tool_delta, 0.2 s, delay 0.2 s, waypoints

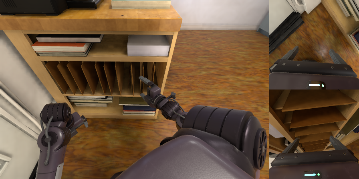R 41 474 472, -56 13 82, 8 99 -11, 110. L -278 546 243, -13 98 12, 72 1 70, 110. Head -44 46. Camera 937, 0 72 69, 100 0 0

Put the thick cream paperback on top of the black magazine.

R501473496499499500500 L500500500
